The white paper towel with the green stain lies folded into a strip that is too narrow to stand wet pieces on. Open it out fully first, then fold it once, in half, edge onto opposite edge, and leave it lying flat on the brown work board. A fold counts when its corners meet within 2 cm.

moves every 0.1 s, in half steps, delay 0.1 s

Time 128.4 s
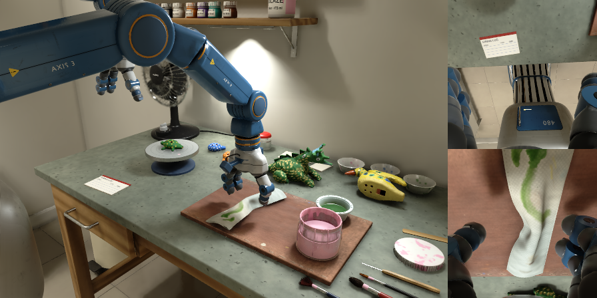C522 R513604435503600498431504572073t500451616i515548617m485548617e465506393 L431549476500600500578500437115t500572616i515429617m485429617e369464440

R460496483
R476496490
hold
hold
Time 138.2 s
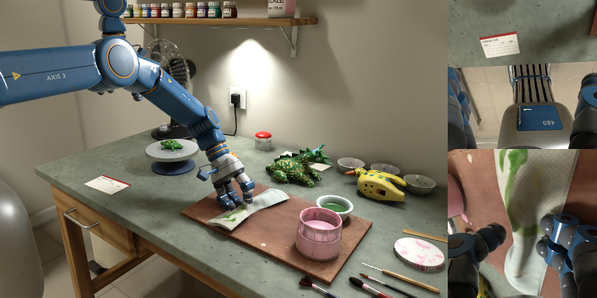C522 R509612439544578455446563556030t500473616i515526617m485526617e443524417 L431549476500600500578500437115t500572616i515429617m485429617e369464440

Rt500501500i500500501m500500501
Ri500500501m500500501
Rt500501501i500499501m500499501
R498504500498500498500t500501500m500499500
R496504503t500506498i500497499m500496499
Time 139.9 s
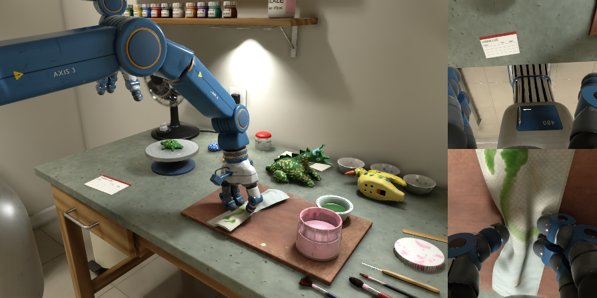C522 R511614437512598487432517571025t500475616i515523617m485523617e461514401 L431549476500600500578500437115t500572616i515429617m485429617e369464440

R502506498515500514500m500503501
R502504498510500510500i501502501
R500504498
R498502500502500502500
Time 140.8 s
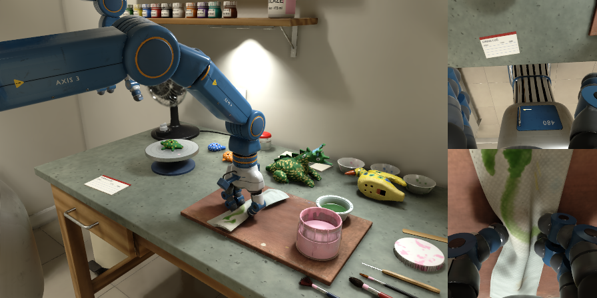C522 R512615437500600500430500572027t500474616i515525617m485524617e467515393 L431549476500600500578500437115t500572616i515429617m485429617e369464440

R501488496t500496500i500508500m500508500
R502480498t500499500i500503500m500503500
R504472501i500498500m500498500
R507470507t500503500i500496500m500496500
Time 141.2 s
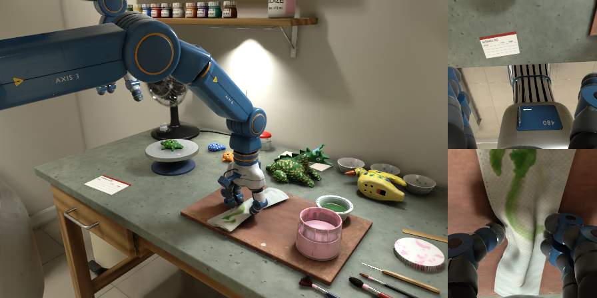C522 R513612436500600500430500572039t500470616i515532618m485532618e467513392 L431549476500600500578500437115t500572616i515429617m485429617e369464440

R517474517505500495500i500494500m500494500
R527484528513500492500t500503499i500497499m500497499
R535492534514502489500t500508497i500493498m500494498
R537498538516502489500t500501500i500498500m500498500
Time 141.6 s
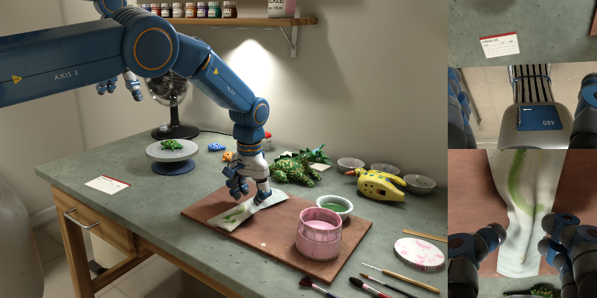C522 R516607440503600504430499572032t500473616i515527618m485528618e467512392 L431549476500600500578500437115t500572616i515429617m485429617e369464440

R535502538516500489500i500499500
R532504533514500489500
R522512522509500494500
R512518512
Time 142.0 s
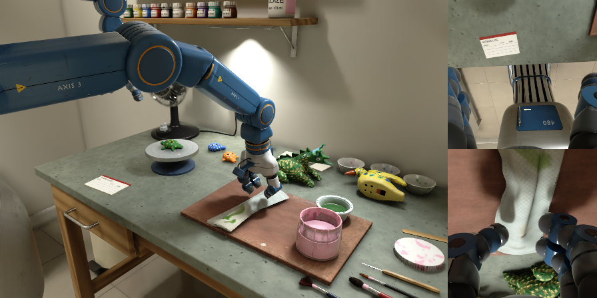C522 R524608448511598515431496572028t500474616i515525617m485526618e468518393 L431549476500600500578500437115t500572616i515429617m485429617e369464440

R505514503
hold
R500498500502500498500
hold
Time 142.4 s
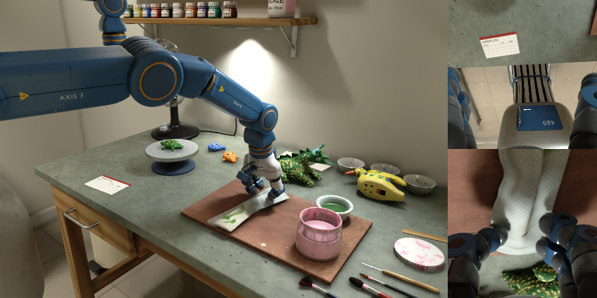C522 R526610449512598517431496572029t500474616i515525617m485526618e468523393 L431549476500600500578500437115t500572616i515429617m485429617e369464440

hold
R498502500t500502500i500497500m500497500
R496506503t500503499i500498499m500497499
R496510503500500502500t500502500i500498500m500497500
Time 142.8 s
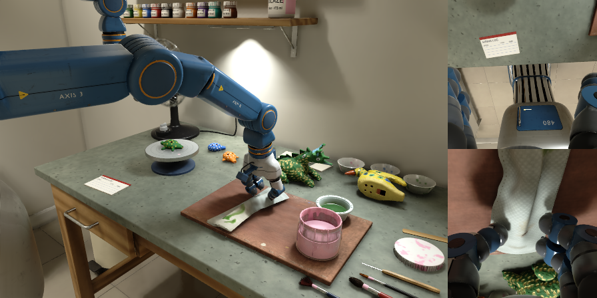C522 R526611449512598517431496572028t500474616i515525617m485525618e468523393 L431549476500600500578500437115t500572616i515429617m485429617e369464440

R498512500t500504499i500497499m500496499
R498514498t500507497i500494498m500494497
R498512500t500500501i500499500m500499500
R500508500t500498501
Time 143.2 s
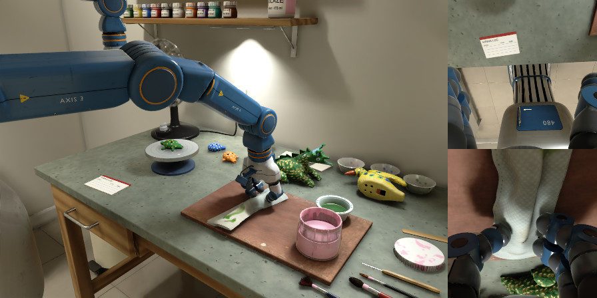C522 R525613450511598518431495572021t500478615i515522617m485521617e467526394 L431549476500600500578500437115t500572616i515429617m485429617e369464440

R500506500
R500504498m500502501
R500504498i500502501
Rt500498501m500501500
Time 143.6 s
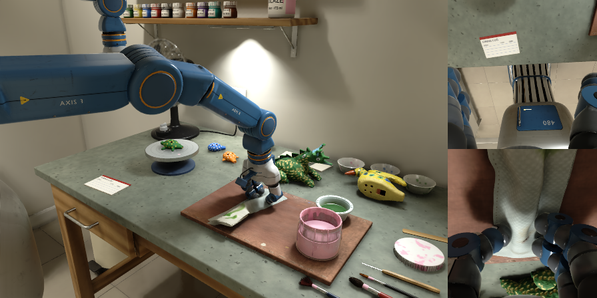C522 R525614450512598518431495572021t500478615i515521616m485522617e467527394 L431549476500600500578500437115t500572616i515429617m485429617e369464440

hold
Rt500495501i499505502m500502500
R502504498502500502500
R501506496t500493501i499507502m500503500
R503506495t500493501i500507502
R503506493t500492501i500508501m500503500
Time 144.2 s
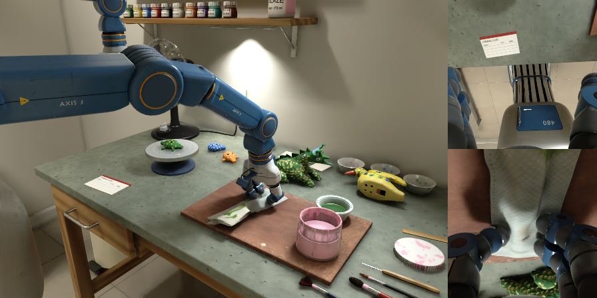C522 R526614450511598519431494572025t500476615i515523617m485524617e468527393 L430549476500600500578500437115t500572616i515429617m485429617e369464440

R503506493t500492501i500509501m500503500
R503506493t500492501i499509501m500503500
R503506493t500492501i499508501m500503500
R503506493i500507500
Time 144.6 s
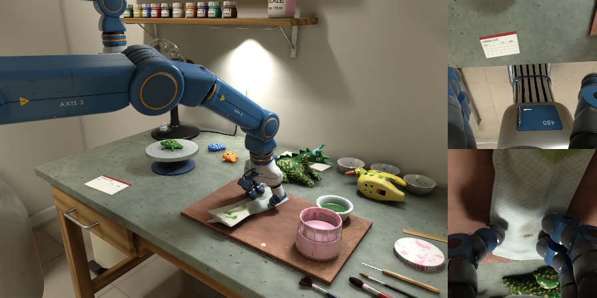C522 R527614449511598519431494572035t500470616i515529618m485527617e468527393 L431549476500600500578500437115t500572616i515429617m485429617e369464440

Ri500505500
Ri500503500
Ri500501500
Rt500497501i500499500
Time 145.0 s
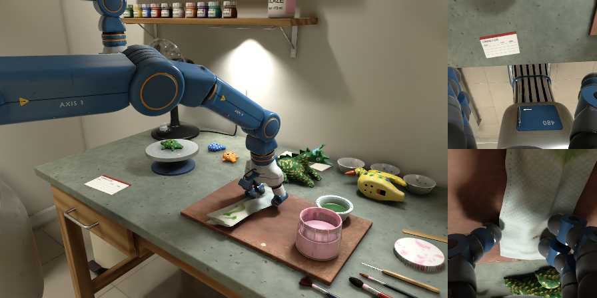C522 R527614448511598519431494572041t500467616i515534618m485529617e468527392 L430549476500600500578500437115t500572616i515429617m485429617e369464440

Rt500500501i500498500m500497500
R499494496t500504501i500491500m500495500
R497484496t500504500i500489500
R493474495498500500500t500506500i500494500m500495500
R482472493494500503500t500506500i500493500
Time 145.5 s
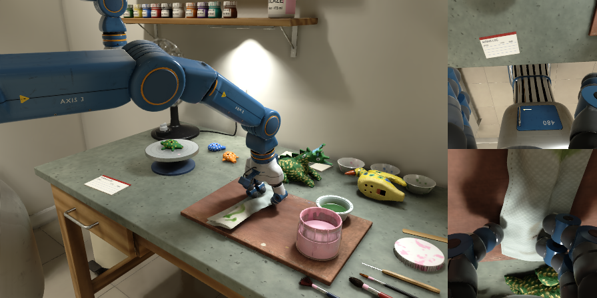C522 R527612448511598518431494572033t500470616i515527618m485525617e469525392 L431549476500600500578500437115t500572616i515429617m485429617e369464440

R471480487489500506500t500502500i500498499m500499500
R462490482485500509500t500505498i500494498m500496498
R456496480482498511500t500502500i500498500m500499500
R456500480482498511500t500504499i500496499m500497499e485484517
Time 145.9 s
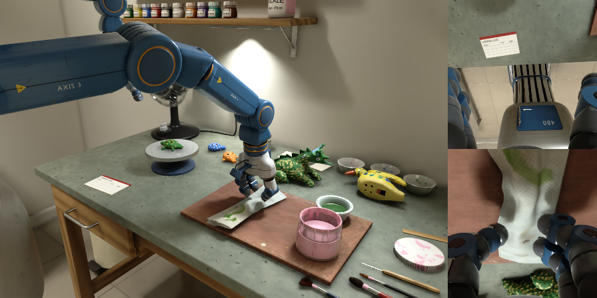C522 R520609445506599510431497572025t500475616i515523617m485522617e467518393 L431549476500600500578500437115t500572616i515429617m485429617e369464440

R462506482485500509500t500506497i500495498m500495498
R471510487491500506500t500500501i501500500m500501500
R484508493t500499501m500502501
R495502497498500502500
